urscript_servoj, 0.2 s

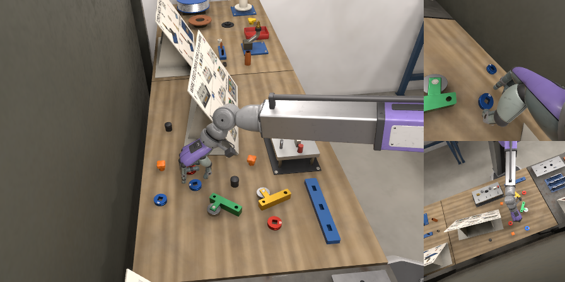R joints 31 81 251 24 -51 -42, 782 -352 41, 0 0 -100, 100 2 0, 30, tips 15 14 122, 15 82 123, 6 36 87, -9 31 78, -18 32 70. Torso joints 708. Base. Camera 843 373 834, -12 -74 -67, -98 21 -5
servoj([0.5352, 1.4127, 0.251, 0.4159, -0.8888, -0.7278])
rq_move(172)
set_thumb([0.015, 0.014, 0.122])
set_index([0.015, 0.082, 0.123])
set_middle([0.006, 0.036, 0.087])
set_ring([-0.009, 0.031, 0.078])
set_little([-0.018, 0.032, 0.070])
set_torso([0.708])
set_base([0.000, 0.000, 0.0000])

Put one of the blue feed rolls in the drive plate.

servoj([0.5374, 1.4054, 0.254, 0.4181, -0.8796, -0.7341])
rq_move(171)
set_thumb([0.015, 0.013, 0.122])
set_index([0.015, 0.081, 0.123])
set_middle([0.006, 0.037, 0.086])
set_ring([-0.008, 0.031, 0.077])
set_little([-0.018, 0.033, 0.070])
